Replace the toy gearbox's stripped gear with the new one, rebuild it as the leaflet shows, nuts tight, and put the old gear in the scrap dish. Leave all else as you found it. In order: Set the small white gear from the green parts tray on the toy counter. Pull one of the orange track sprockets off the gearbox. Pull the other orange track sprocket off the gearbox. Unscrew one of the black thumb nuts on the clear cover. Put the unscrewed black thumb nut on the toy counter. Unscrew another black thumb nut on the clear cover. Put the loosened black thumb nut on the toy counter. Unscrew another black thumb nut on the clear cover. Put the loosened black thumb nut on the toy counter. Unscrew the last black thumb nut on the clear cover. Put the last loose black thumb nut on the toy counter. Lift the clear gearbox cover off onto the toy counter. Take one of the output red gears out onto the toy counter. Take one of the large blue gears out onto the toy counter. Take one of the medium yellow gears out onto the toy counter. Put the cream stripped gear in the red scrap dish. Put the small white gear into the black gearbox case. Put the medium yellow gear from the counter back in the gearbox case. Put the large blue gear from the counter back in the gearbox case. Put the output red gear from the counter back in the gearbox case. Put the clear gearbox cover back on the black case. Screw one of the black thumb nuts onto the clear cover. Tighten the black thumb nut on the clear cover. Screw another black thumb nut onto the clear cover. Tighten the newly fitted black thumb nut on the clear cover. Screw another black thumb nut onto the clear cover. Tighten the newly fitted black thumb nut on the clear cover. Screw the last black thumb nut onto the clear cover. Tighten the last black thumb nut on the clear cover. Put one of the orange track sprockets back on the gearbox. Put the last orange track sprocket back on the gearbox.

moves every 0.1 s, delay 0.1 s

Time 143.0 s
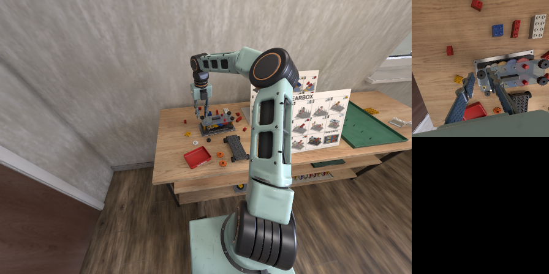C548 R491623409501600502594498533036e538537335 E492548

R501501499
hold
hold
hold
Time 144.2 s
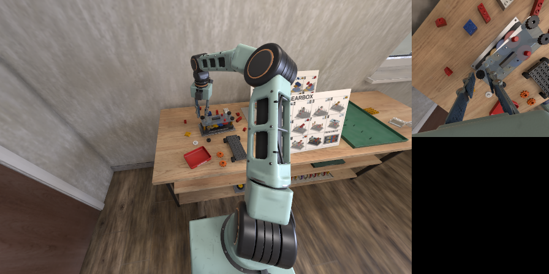C548 R492623408502600501592498461033e534534333 E492548

R500500500500548500500
R500500500500548500500
R500500500500549500500
R500500500500549500500e492496497
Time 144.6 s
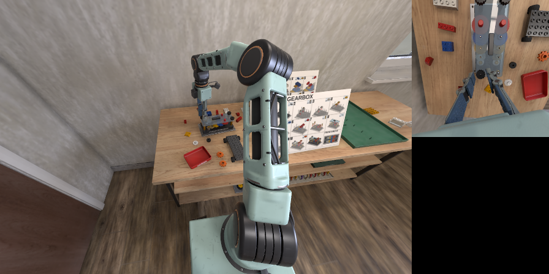C548 R493623407502600499541498409033e529531332 E492548

R500499500500548500500
R500500499500549500500
R500500500500549499500
R500500500500548500500
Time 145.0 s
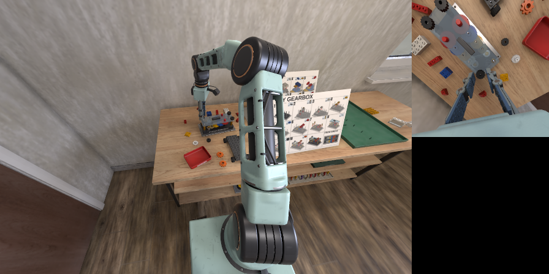C548 R492623406501600498467498406033e525529330 E492548

R500500500500548500500
R500500500500548500500
R499500500500548500500
R500500500500548500500
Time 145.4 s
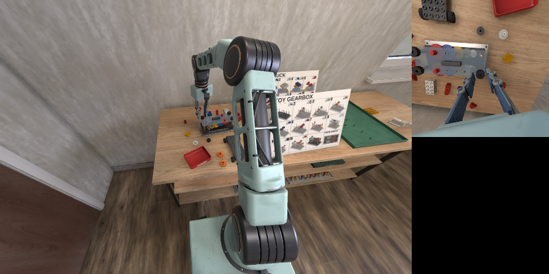C548 R491623406499600498412498453033e520528329 E492548

R500500500500549500500
R500500500500549500500
R500500500500549500500
R500500500500548500500
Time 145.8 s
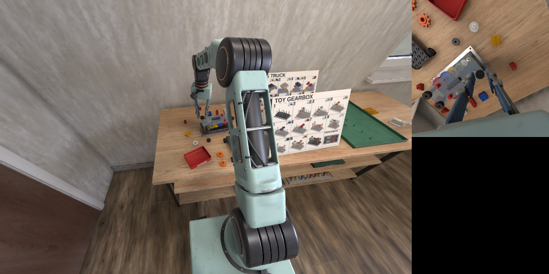C548 R490623407498600499404498526032e515527327 E492548

R500500500500548500500e493500498
R500500500500549500500
R500500500500549500500
R499500500500549500500
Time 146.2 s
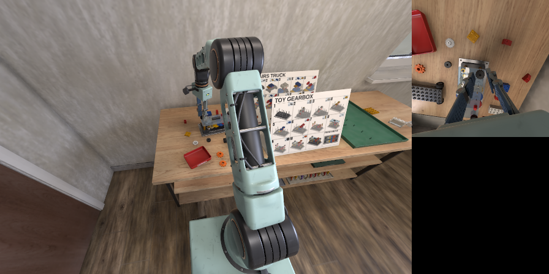C548 R490623407497600501447498585033e511527326 E492548

R500500500500549500500
R501500500500549500500
R500500500500548500500
R500500500500549500500
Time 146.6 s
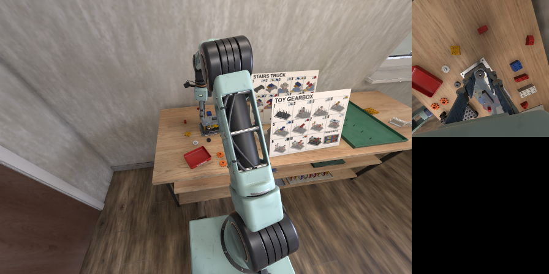C548 R491623408498600502519498598032e506527325 E492548

R500500500500548500500
R500500500500546500500
R500500500500541499500
R500500500500533499500
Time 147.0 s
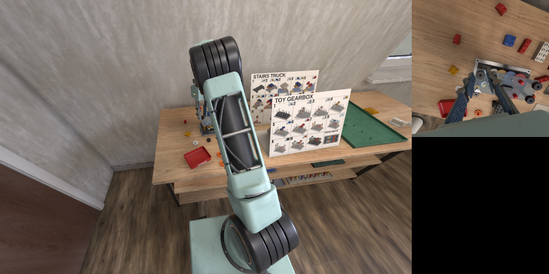C548 R491623409500600503579498561033e501528324 E492548

R500500500500523500500
R500500500500515500500
R500500499500507500500
R500500500
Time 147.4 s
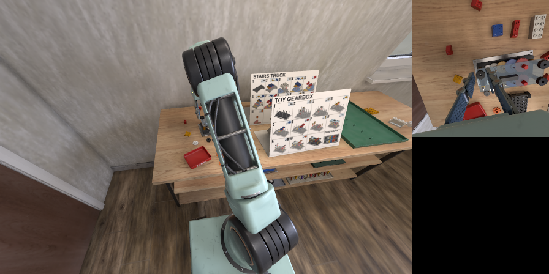C548 R491623408501600502594498533033e498528323 E492548

hold
hold
hold
R500500500500500500477
hold
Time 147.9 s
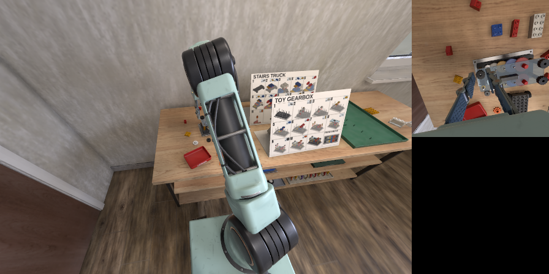C548 R492623408501600502594498533033e498528323 E492548

hold
hold
hold
hold
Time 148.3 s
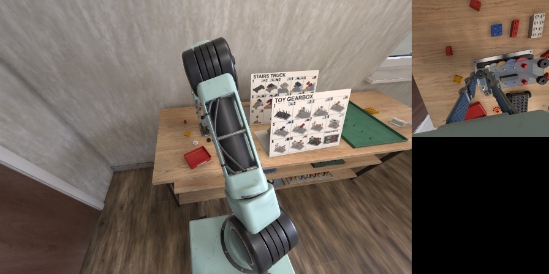C548 R492623408501600502595498533023e498528323 E492548

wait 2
R500500500500495500500
R500501499500488500500
R500501499500480500500
R500501499500472500500
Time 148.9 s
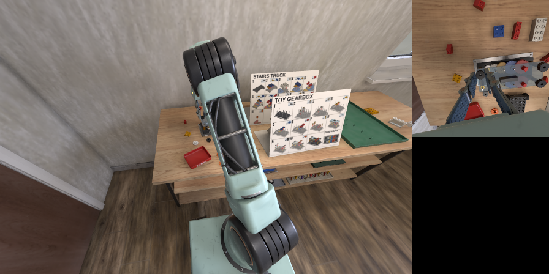C548 R492623408501600503591498541023e498528323 E492548

R500500499500462500500
R500500500500455500500
R500500500500453500500
R500500500500452500500
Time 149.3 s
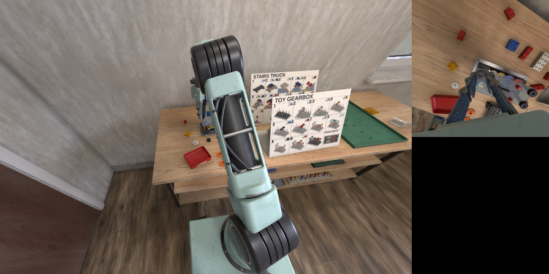C548 R491623408500600503556498583023e502527324 E492548

R500500500500452500500
R500500500500451500500
R500500500500451500500
R500500500500451500500
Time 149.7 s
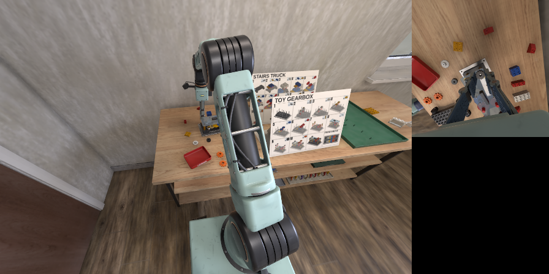C548 R490623408498600502485498599023e507527325 E492548

R500500501500451500500e514501505
R500500501500451500500
R500500501499451500500
R500500501499452500500
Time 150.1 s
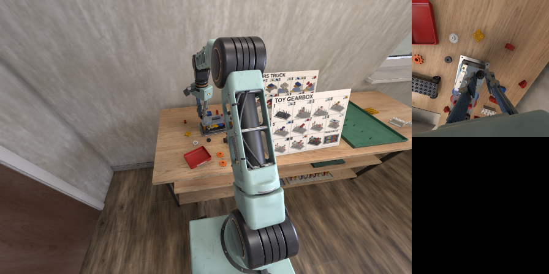C548 R490623407498600500421498562023e512527326 E492548

R500500501500451500500
R500500501500451500500
R499499501500452500500
R499499501500452500500
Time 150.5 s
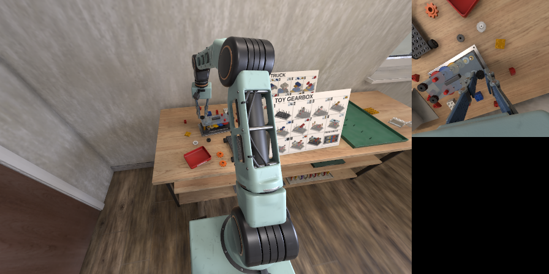C548 R491623406498600498400498491023e517527328 E492548

R499500501500451500500
R499500501500451501500
R499500501500451501500
R499500501500451501500
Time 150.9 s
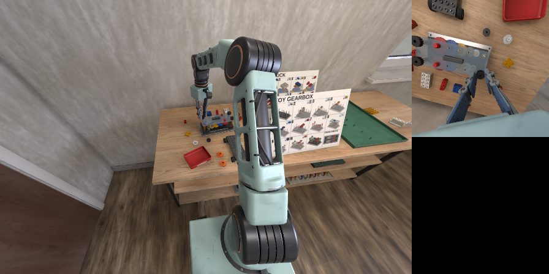C548 R492623406501600497433498426023e521528329 E492548

R499500501500451501500
R499500501500451501500
R499500501500451501500e514505505
R499500501500450501500
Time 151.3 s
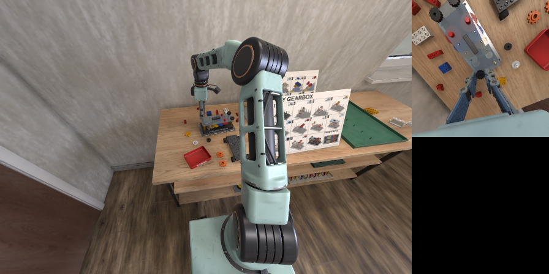C548 R493623407502600498501498400023e525530330 E492548

R499500501500451501500
R499500501500451500500
R499500500500452500500
R499500500500452500500
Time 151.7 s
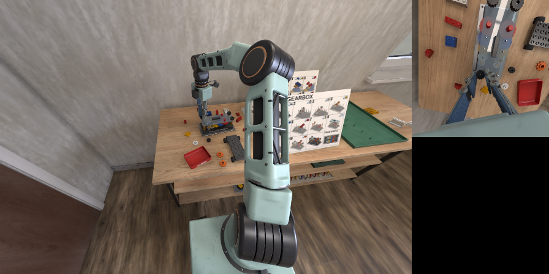C548 R493623408503600500570498428023e531532332 E492548

R499499500500451500500
R499499500499453500500
R499499500499459500500
R500499500500467500500
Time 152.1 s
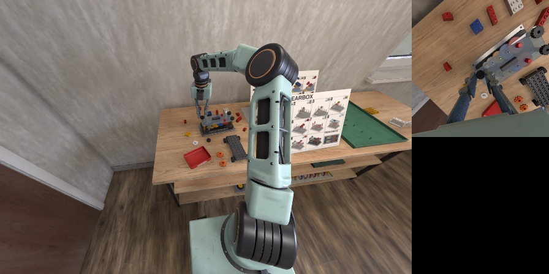C548 R492623408502600502600498493023e535534334 E492548

R500500500500477501500e508505502
R500500500500485501500
R500500500500493500500
hold
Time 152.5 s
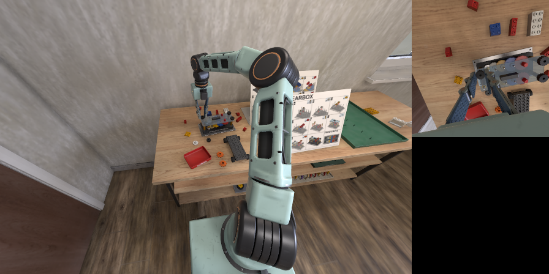C548 R492623408502600502595498531023e538536335 E492548

hold
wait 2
R500500500500500500515
R500500500500500500510
hold
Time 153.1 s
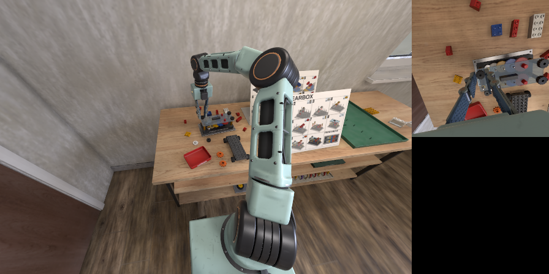C548 R492623409502600502594498533029e538536335 E492548

hold
hold
hold
R500500500500505500500
R500500500500512500500
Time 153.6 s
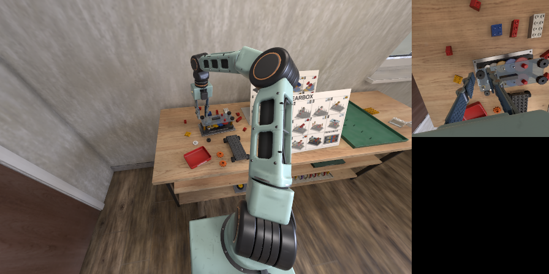C548 R492623409501600502594498533033e538536335 E492548

R500500500500520500500
R500500500500528500500
R499500500500538500500
R500500500500544500500
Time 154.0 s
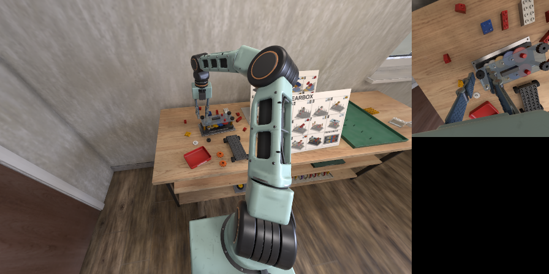C548 R492623408502600502600498503033e536535334 E492548

R500500500500547500500
R500500500500548500500
R500500500500549500500e492495497
R500499500500549500500
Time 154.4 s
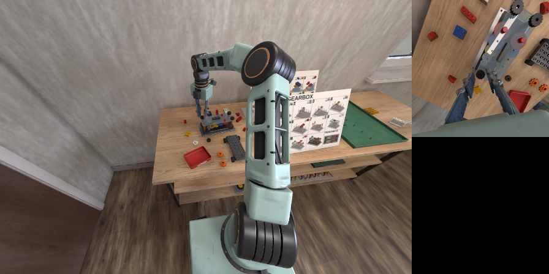C548 R492623408502600500578498437033e531532332 E492548

R500500500500549500500
R499500500500548499500
R500500500500549500500
R500500500500549500500
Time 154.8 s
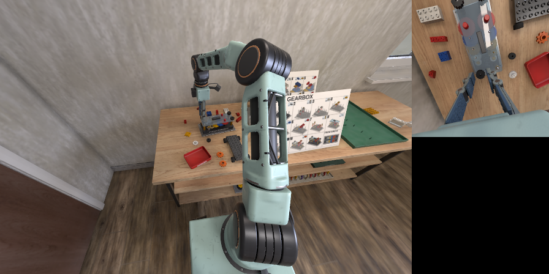C548 R492623407502600498514498401033e527530331 E492548

R501500500500549500500
R499500500500549500500
R500500500500549500500
R500500501500549500500
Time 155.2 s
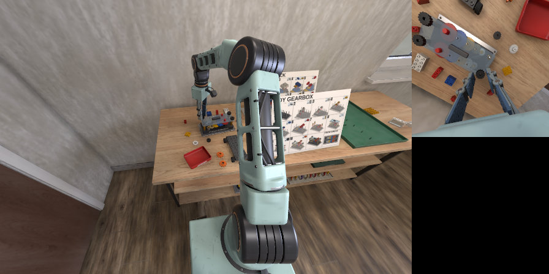C548 R492623406500600498443498418033e522528329 E492548

R500500500500549500500
R500500500500549500500
R500500500500548500500
R500500500500548500500e493500498
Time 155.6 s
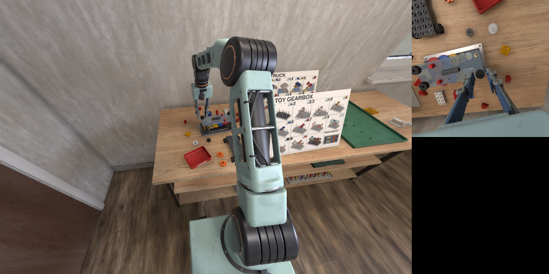C548 R491623406498600498402498480033e517527328 E492548

R500500499500548500500
R500500500500548500500
R500500500500549500500
R500500500500549500500
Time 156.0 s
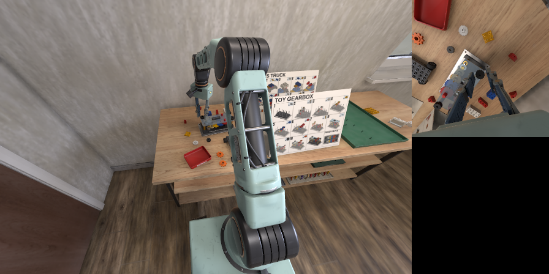C548 R490623407497600500414498551033e513527327 E492548

R500500499500548500500
R500500500500549500500
R500501500500549500500
R500501500500548500500
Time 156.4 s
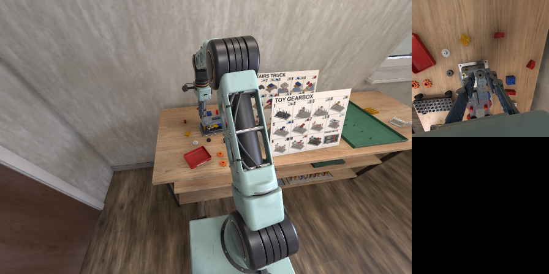C548 R490623408498600501473498596033e508527325 E492548

R500500500500549500500
R500500500500549500500
R500500500500548500500
R500500500500547500500
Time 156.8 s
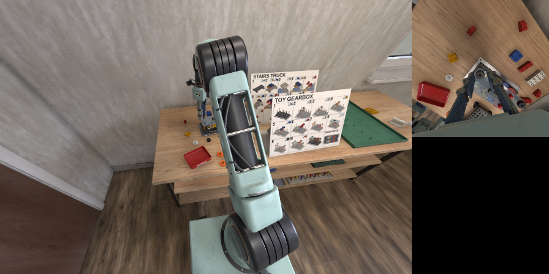C548 R491623408499600502546498589033e503527324 E492548

R500500500500540500500
R500500500500533500500
R500501500500524499500
R500501500500515499500
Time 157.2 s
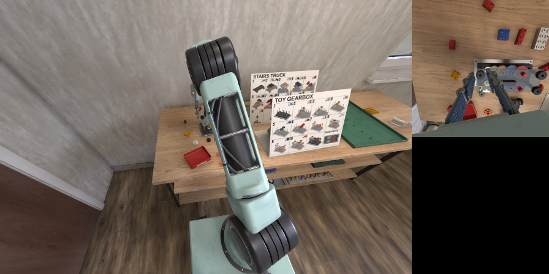C548 R491623409500600503589498546033e499528323 E492548

R500500500500506500500
hold
R500500500500500500500
hold
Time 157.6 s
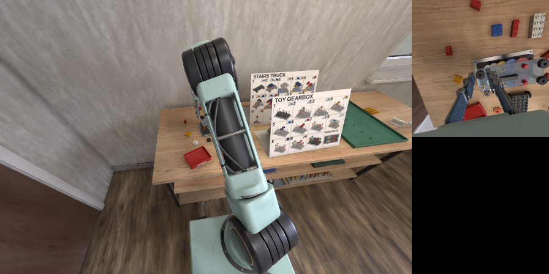C548 R492623408501600502594498533033e498528323 E492548

hold
hold
R500500500500500500477
hold
hold
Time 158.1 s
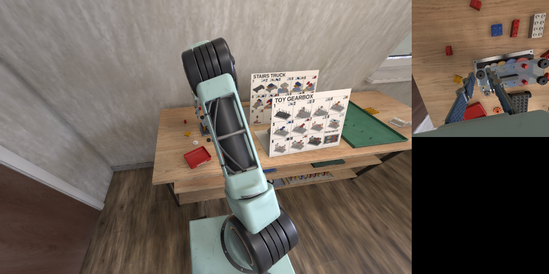C548 R492623408501600502594498533032e497528323 E492548

hold
hold
hold
hold
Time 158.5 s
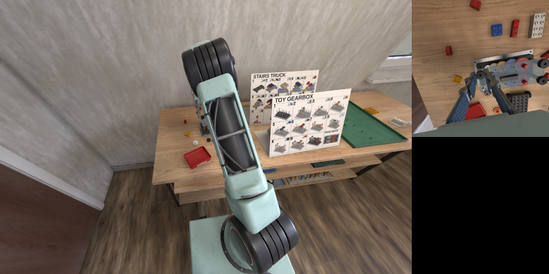C548 R492623408501600502594498533023e497528323 E492548

hold
R500500500500495500500
R500499500500489500500
R500499500500480500500
R500499500500471500500
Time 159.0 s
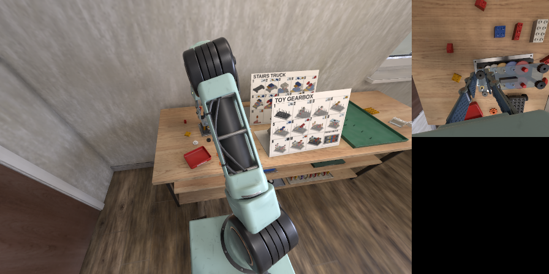C548 R492623408501600502590498544023e498528323 E492548

R500499499500462500500
R500499500500456500500
R500499500500453500500
R500499500500452500500
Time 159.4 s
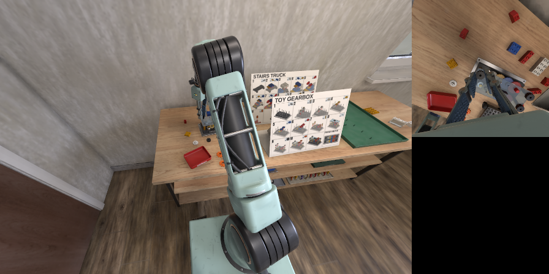C548 R491623408500600502549498587023e502527324 E492548

R500499500500451500500e515498504
R500499500500451500500
R500499500500451501500
R500499500500450501500
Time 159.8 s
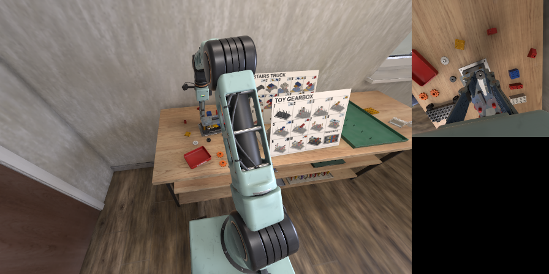C548 R490623407498600501476498597023e507527325 E492548

R500499500500451500500
R500499500500451500500
R500499500500452500500
R500499501500451500500
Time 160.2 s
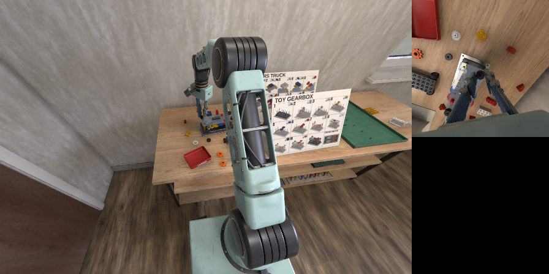C548 R490623407498600500416498555023e512527326 E492548

R499499501500450500500
R499499501500451500500
R499499501500451500500
R500499501500451500500
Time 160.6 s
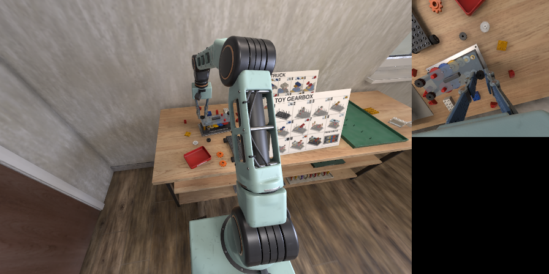C548 R491623406499600498402498483023e517527328 E492548

R500499501500451500500
R499499501500451500500
R499499501500451500500
R499499501500450500500
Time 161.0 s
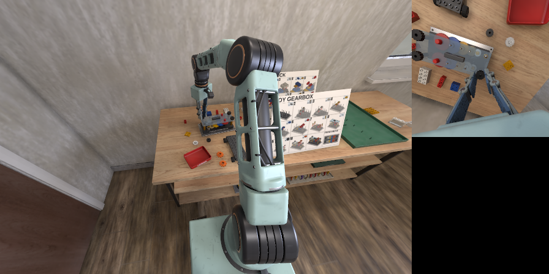C548 R492623406501600497440498420023e521528329 E492548

R499498501500452500500
R499498501500451501500
R499498501500452501500e515504504
R499498500500452500500
